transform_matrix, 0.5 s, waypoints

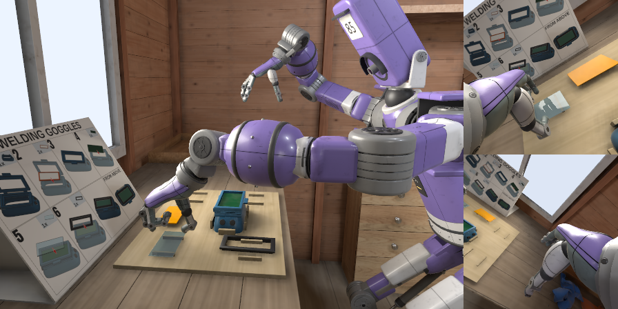R 479 -200 304, 0 0 -100, 100 0 0, 96, tips 15 -12 123, 21 106 124, 4 106 125, -13 107 122. L 685 274 46, 0 -8 -100, -100 4 0, 37, tips 15 -11 112, 15 -83 114, 6 -44 74, -10 -41 66. Camera 502 907 365, 7 -97 -23, -100 -7 0
right matrix: 0.000 1.000 0.001 0.479 1.000 0.000 0.000 -0.200 0.000 0.001 -1.000 0.304; gripper: 0.096; thumb: 0.015 -0.012 0.123; index: 0.021 0.106 0.124; middle: 0.004 0.106 0.125; ring: -0.013 0.107 0.122
left matrix: -0.040 -0.999 -0.001 0.685 -0.996 0.040 -0.084 0.274 0.084 -0.002 -0.996 0.046; gripper: 0.037; thumb: 0.015 -0.011 0.112; index: 0.015 -0.083 0.114; middle: 0.006 -0.044 0.074; ring: -0.010 -0.041 0.066

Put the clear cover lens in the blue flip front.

right matrix: 0.000 1.000 0.001 0.478 1.000 0.000 0.000 -0.200 0.000 0.001 -1.000 0.304
left matrix: -0.030 -1.000 -0.004 0.685 -0.995 0.030 -0.095 0.272 0.095 0.001 -0.996 0.013
